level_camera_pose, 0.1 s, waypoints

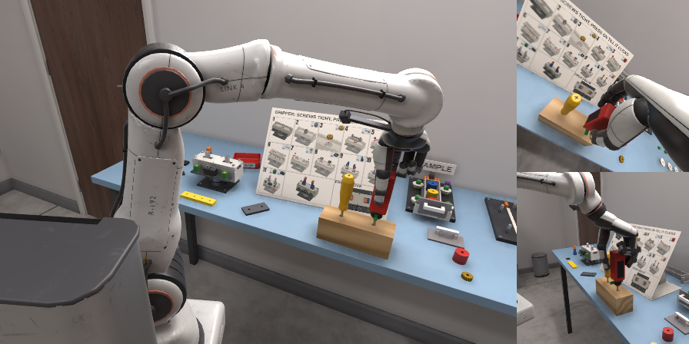R 312 392 683, 1 100 0, 43 0 90, 60, tips 22 26 177, 33 107 178, 9 107 178, -14 57 93, -30 55 84. Base. Camera 1391, 1 46 89, 100 -2 0
R578598421501600500543500590060t500500500i500500500m500500500r500500500l500500500 B500500500

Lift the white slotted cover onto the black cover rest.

R578597421502600499543500590066t500495500i500506500m500505499l501500500
